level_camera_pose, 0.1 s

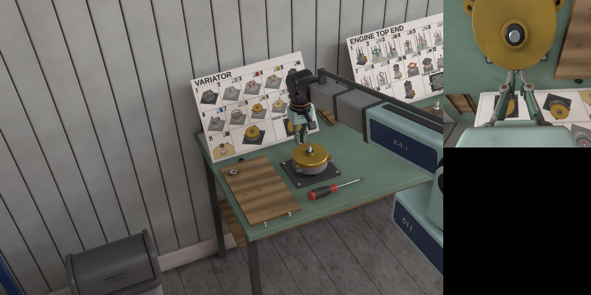R 156 1053 1349, -1 100 -1, -95 -1 -32, 7. Base. Camera 1120, -7 62 78, 99 11 0
R539763587499600499405499468007 B500500500

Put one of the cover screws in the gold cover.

R539764587498600499405498468022
